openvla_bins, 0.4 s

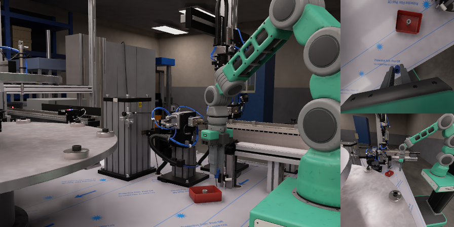R 163 200 1023, -1 100 10, 83 -5 56, 19. Camera 1169, 1 -100 -9

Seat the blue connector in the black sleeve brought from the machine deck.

76 92 83 129 105 126 0
